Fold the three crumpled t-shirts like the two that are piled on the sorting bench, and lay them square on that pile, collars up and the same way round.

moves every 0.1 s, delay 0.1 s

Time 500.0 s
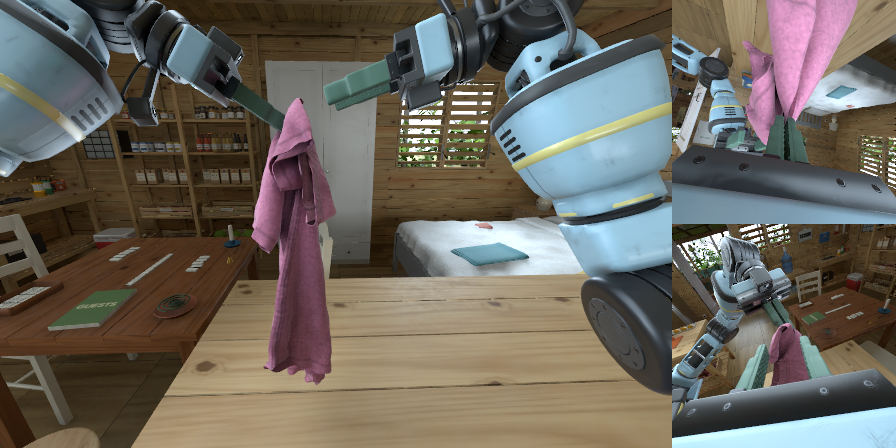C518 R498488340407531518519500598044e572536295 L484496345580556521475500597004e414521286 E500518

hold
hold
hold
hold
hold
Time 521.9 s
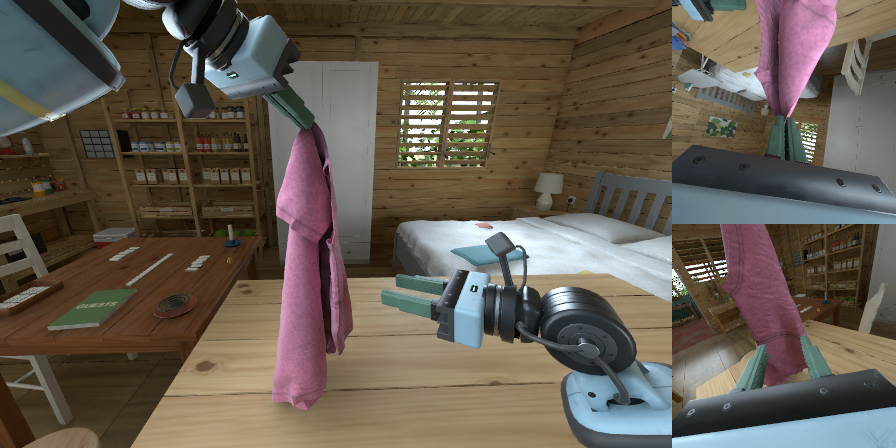C518 R522556340420513559559499581046e600607269 L491494353551554567421500561003e413512282 E500518

R496504503501507501500 L506499505500487500500
R495504502502506501500 L506500505500488500500
R494504503502506502500 L505499505501488500500
R494504504501507502500 L504499505501488500500
R494503503501506501500 L503499505500488499500
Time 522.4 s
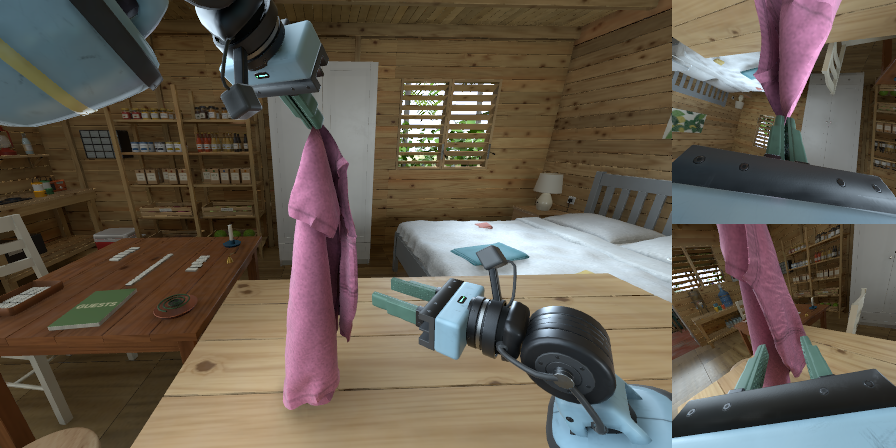C518 R519558341427509568568499573046e594612267 L493494356534553577409500541003e420508281 E500518

R494503502501505501500 L504499504500490499500
R495502502501504501500 L504500503500493500500
R496502501501503501500 L502499503501495500500
hold
R499500500
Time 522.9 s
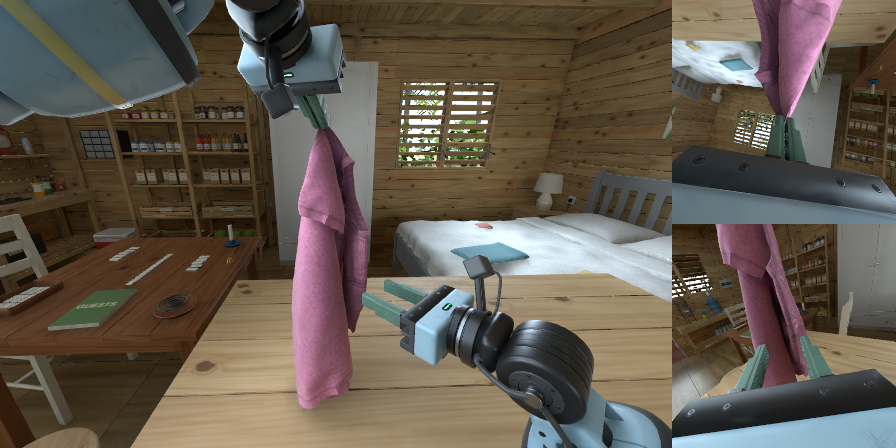C518 R516560342433506574574499567046e589615266 L495494358523553582404500527003e425506280 E500518

L500500500
hold
hold
hold
hold
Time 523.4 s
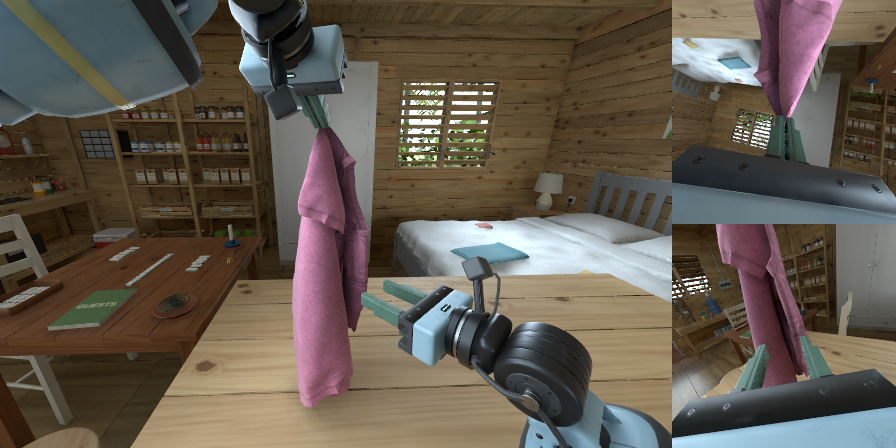C518 R516560342433506574574499567046e589615267 L495494358523552582404500527003e425506280 E500518

hold
hold
hold
hold
hold
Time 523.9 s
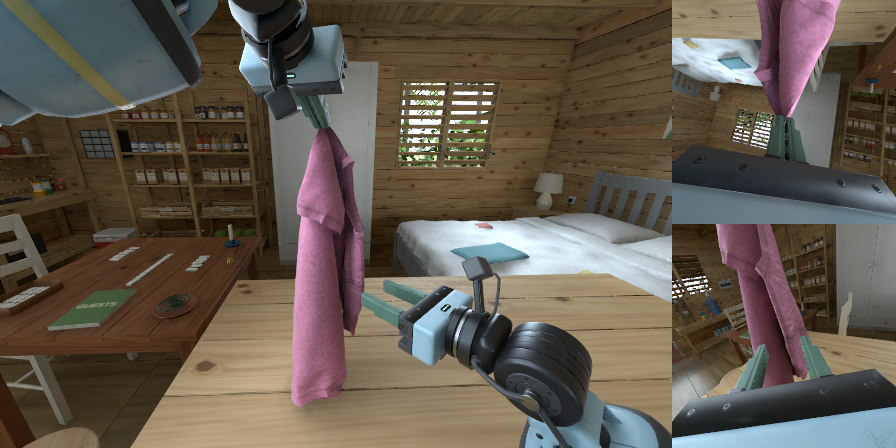C518 R516560342433506574574499567046e589615267 L495494358523552582404500527003e425506280 E500518

hold
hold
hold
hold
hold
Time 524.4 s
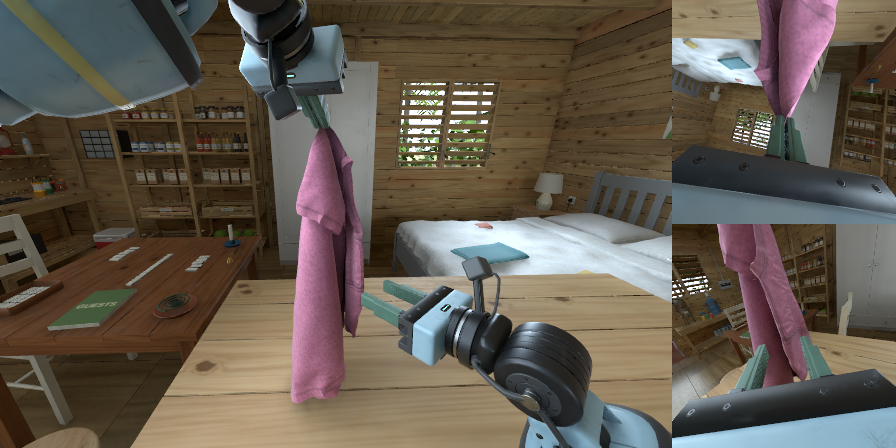C518 R516560342433506574574499567046e589615267 L495494358523552582404500527003e425506280 E500518

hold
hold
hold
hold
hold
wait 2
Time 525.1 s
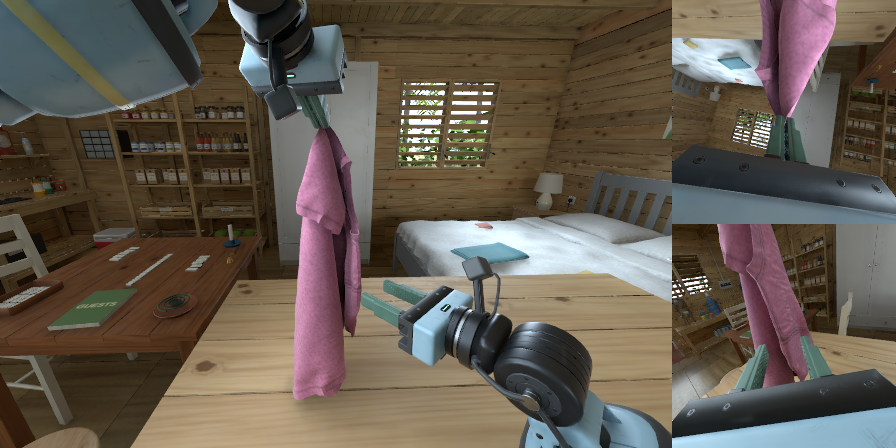C518 R516560342433506574574499567046e589615267 L495494358523552582404500527003e425506280 E500518

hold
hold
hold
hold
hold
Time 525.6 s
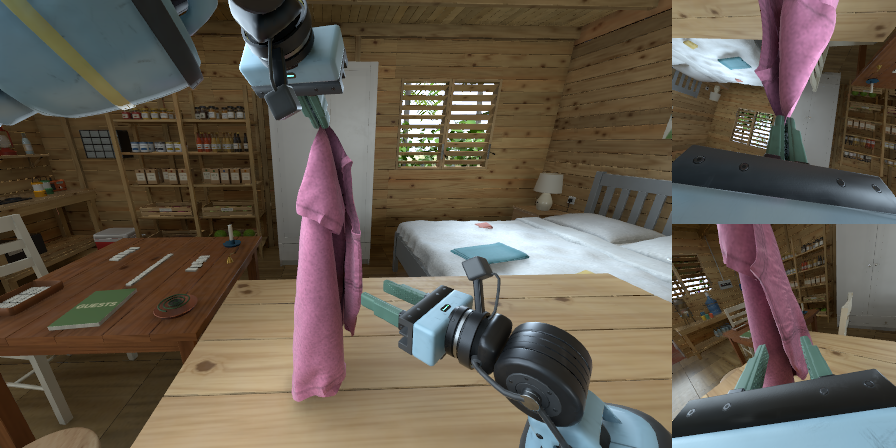C518 R516560342433506574574499567046e589615267 L495494358523552582404500527003e425506280 E500518

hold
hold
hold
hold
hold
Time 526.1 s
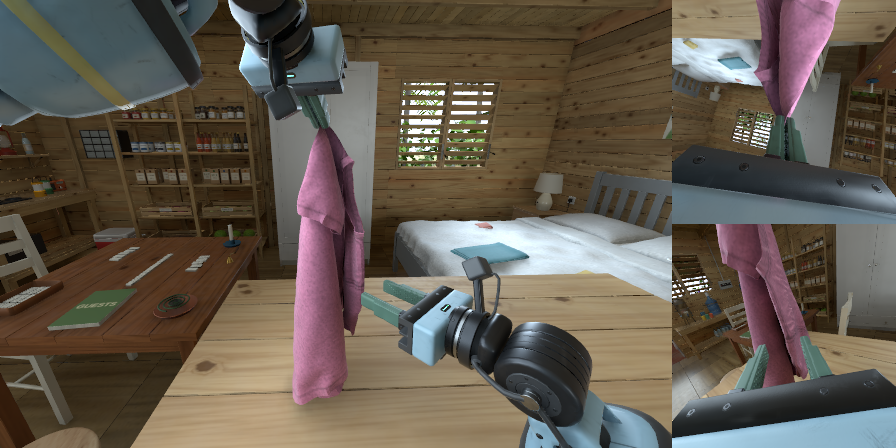C518 R516560342433506574574499567046e589615267 L495494358523552582404500527003e425506280 E500518

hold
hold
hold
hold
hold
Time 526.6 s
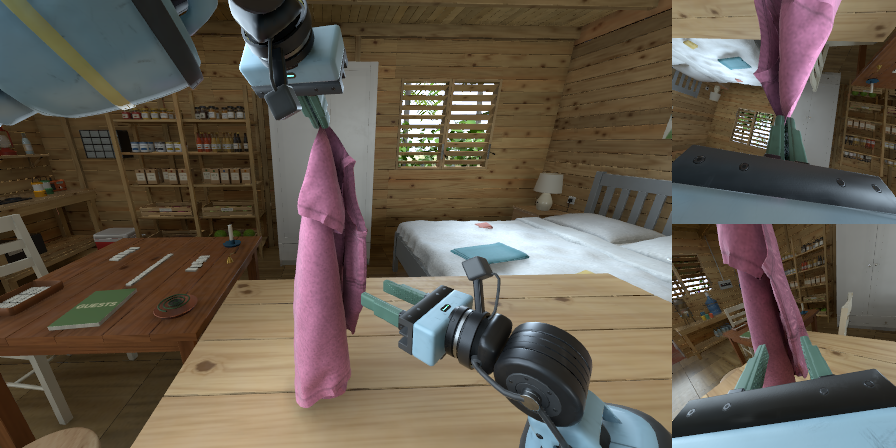C518 R516560342433506574574499567046e589615267 L495494358523552582404500527003e425506280 E500518

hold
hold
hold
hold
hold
